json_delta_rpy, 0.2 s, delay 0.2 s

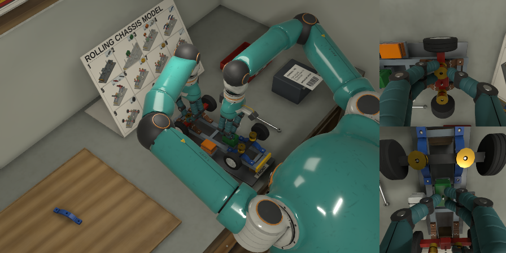R 390 -53 110, 1 0 -100, -8 100 0, 4, tips 0 -11 145, 12 10 147, -12 10 147. L 531 -10 117, 0 0 -100, 100 0 0, 11, tips 0 15 145, 12 -13 146, -12 -15 147. Base. Camera -257 808 1315, 46 -49 -74, -73 -68 -1

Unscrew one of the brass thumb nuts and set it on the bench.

{"right": {"grip": 0.12}, "left": {"position": {"x": -0.9, "y": 0.6, "z": -0.1}, "rotation": {"roll": 0.0, "pitch": 0.0, "yaw": 20.5}, "grip": 0.00, "thumb": {"thumb_x": 0.0, "thumb_y": 1.4, "thumb_z": 1.5}, "index": {"index_x": 0.0, "index_y": -1.5, "index_z": 1.0}, "middle": {"middle_x": 0.0, "middle_y": -1.5, "middle_z": 1.0}}}
